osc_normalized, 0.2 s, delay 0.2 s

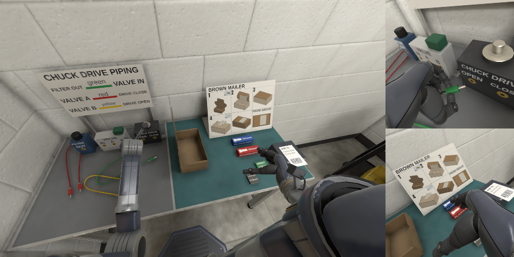R 313 -290 213, 64 47 -61, 60 -80 1, 96, tips 15 -12 123, 21 106 124, 4 106 125, -13 107 122, -28 104 102. L 580 185 63, 32 -20 -93, -60 -80 -3, 2, tips 18 -34 106, 20 -58 108, 6 -44 64, -9 -41 57, -21 -41 52. Base. Camera 109 -16 674, 65 -14 -74, -20 -98 0

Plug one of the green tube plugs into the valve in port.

[0.000, 0.000, 0.000, 0.000, 0.000, 0.000, -1.00, 0.000, 0.000, 0.000, 0.000, 0.000, 0.000, 0.000, 0.000, 0.000, 0.000, 0.000, 0.000, 0.000, 0.000, 0.000, -0.044, 0.156, 0.023, 0.036, 0.001, 0.223, 1.00, -0.003, 0.024, 0.016, -0.004, -0.024, 0.017, 0.000, 0.000, 0.000, 0.002, -0.005, -0.006, -0.002, -0.006, -0.004, 0.000, 0.000, 0.000]
